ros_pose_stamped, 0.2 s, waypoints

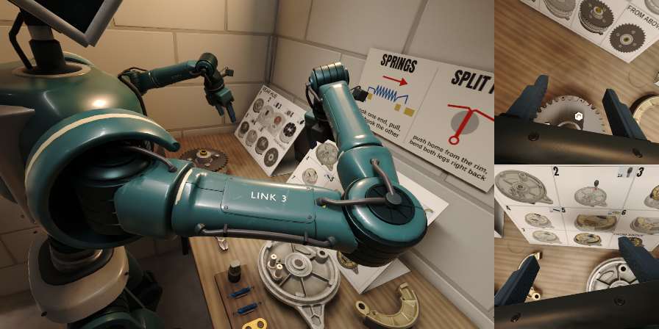R 536 -229 1154, 42 0 -91, 0 -100 0, 102. L 531 228 1096, 42 0 -91, 1 -100 1, 70. Base. Camera 11 -512 1454, 55 64 -54, 78 -62 7
right_pose: {position: {x: 0.5364, y: -0.2292, z: 1.1543}, orientation: {x: 0.977, y: 0.002, z: 0.215, w: 0.002}}
right_gripper: {position: 0.1016}
left_pose: {position: {x: 0.5306, y: 0.2280, z: 1.0959}, orientation: {x: 0.977, y: 0.007, z: 0.213, w: 0.001}}
left_gripper: {position: 0.0704}
base: {forward: 0.0000, left: 0.0000, turn_left: 0.000}

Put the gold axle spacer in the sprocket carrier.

right_pose: {position: {x: 0.5363, y: -0.2294, z: 1.1545}, orientation: {x: 0.977, y: 0.002, z: 0.215, w: 0.002}}
left_pose: {position: {x: 0.5370, y: 0.2284, z: 1.0947}, orientation: {x: 0.977, y: 0.000, z: 0.215, w: -0.001}}
base: {forward: -0.0001, left: -0.0002, turn_left: 0.000}
